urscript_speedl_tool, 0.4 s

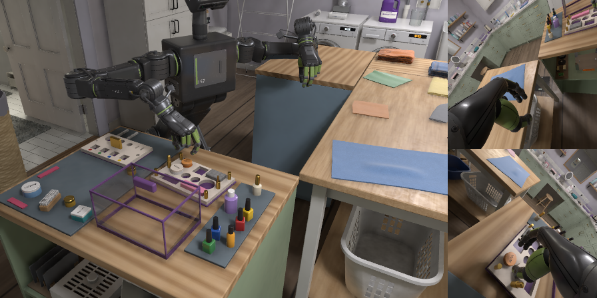R -124 612 1062, 0 100 0, 94 0 -35, 43, tips 15 18 124, 24 75 125, 6 76 126, -10 40 66, -21 39 60. L 326 494 1398, 0 100 -1, -18 1 98, 32, tips 15 -23 124, 24 -70 125, 7 -70 125, -10 -41 66, -21 -39 60. Base. Camera 698, 0 50 87, 100 -1 0

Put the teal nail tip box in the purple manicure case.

speedl(in_tool([-0.066, -0.077, -0.047, 0.00, 0.00, 0.43]), a=5) # right
rq_move(135) # right
set_thumb([0.000, -0.003, 0.000]) # right
set_index([0.000, 0.002, 0.000]) # right
set_middle([0.000, 0.002, 0.000]) # right
set_ring([0.000, 0.000, 0.000]) # right
set_little([0.000, 0.000, 0.000]) # right
speedl(in_tool([0.000, 0.000, 0.000, 0.00, 0.00, 0.00]), a=5) # left
rq_move(169) # left
set_thumb([0.000, 0.000, 0.000]) # left
set_index([0.000, 0.000, 0.000]) # left
set_middle([0.000, 0.000, 0.000]) # left
set_ring([0.000, 0.000, 0.000]) # left
set_little([0.000, 0.000, 0.000]) # left
set_base([0.000, 0.000, 0.000])
